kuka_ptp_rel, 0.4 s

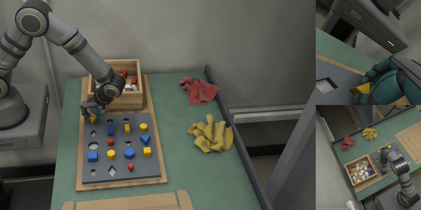R joints -5 32 -12 111 -158 -72 8, 347 6 53, 4 2 -100, -87 49 -2, 19, tips 13 19 105, 18 52 106, 3 50 106. Torso joints 505. Base. Camera 421 -851 897, 15 72 -67, 99 -16 5

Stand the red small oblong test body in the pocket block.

GRIP(33.6)
SET_thumb({thumb_x -0.2, thumb_y -2.8, thumb_z 0.1})
SET_index({index_x 0.0, index_y 8.5, index_z -0.1})
SET_middle({middle_x 0.0, middle_y 10.6, middle_z -0.1})
